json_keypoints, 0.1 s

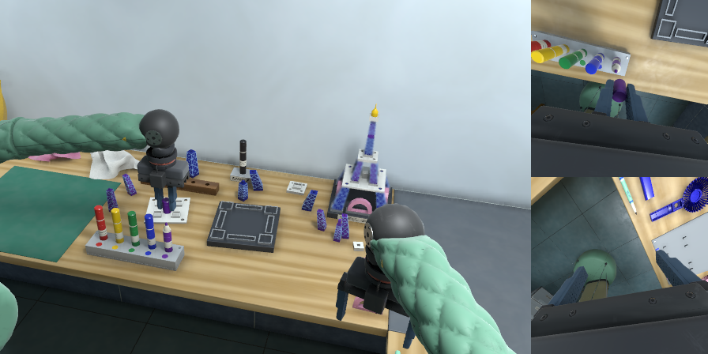R 536 -441 1049, 0 0 -100, 0 -100 0, 110. L 699 138 984, 0 0 -100, 28 -96 1, 20. Base. Camera -110 -560 1767, 74 39 -55, 48 -87 3
{"right": {"points": [536.6, -441.4, 1169.1, 536.4, -376.1, 1049.3, 536.5, -506.1, 1048.9]}, "left": {"points": [699.1, 138.2, 1104.3, 704.9, 118.4, 984.4, 693.8, 156.8, 984.2]}, "base": [0.0, 0.0, 0.000]}

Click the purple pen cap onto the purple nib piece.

{"right": {"points": [536.8, -441.4, 1169.0, 536.5, -376.1, 1049.2, 536.6, -506.1, 1048.9]}, "left": {"points": [699.5, 146.1, 1074.8, 702.4, 136.4, 954.8, 696.9, 155.6, 954.8]}}
